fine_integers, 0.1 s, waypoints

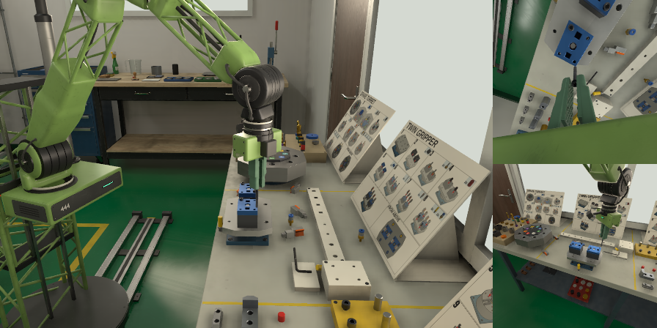R 876 -113 168, 0 0 -100, 43 90 0, 9. Camera 1154 -875 535, -35 87 -35, 93 37 0
87560,-11311,16844,-6964,-30628,38,857

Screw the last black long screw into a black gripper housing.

86788,-10990,16544,-6914,-30582,50,49
